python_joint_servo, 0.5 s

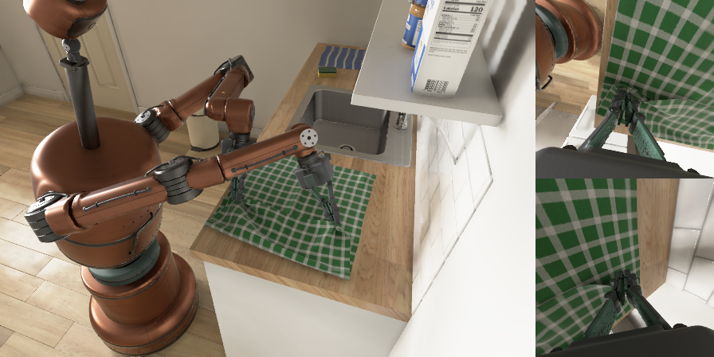R joints 127 8 -91 18 -98 84 -54, 860 70 958, 54 -28 -79, 84 9 53, 2. L joints 119 71 -70 122 122 -78 -10, 544 71 960, 1 -30 -95, 100 0 1, 3. Torso joints 177. Camera 896 -621 1721, -25 70 -67, 95 33 -1
right.servo_j([2.217, 0.137, -1.587, 0.321, -1.703, 1.466, -0.944])
right.gripper.move(0.002)
left.servo_j([2.073, 1.232, -1.218, 2.124, 2.128, -1.359, -0.177])
left.gripper.move(0.003)
torso.move(0.177)

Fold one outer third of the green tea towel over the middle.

right.servo_j([2.216, 0.138, -1.587, 0.327, -1.704, 1.463, -0.940])
right.gripper.move(0.000)
left.servo_j([2.073, 1.228, -1.219, 2.116, 2.132, -1.369, -0.181])
left.gripper.move(0.006)
